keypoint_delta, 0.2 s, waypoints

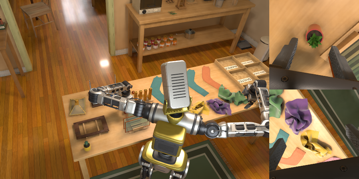R 804 1129 1089, 2 96 29, -8 29 -95, 110. L -33 1352 1223, 0 100 0, 77 0 -64, 58. Base. Camera 1449, 2 69 72, 100 -3 0

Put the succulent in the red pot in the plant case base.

L499500501 B500500500
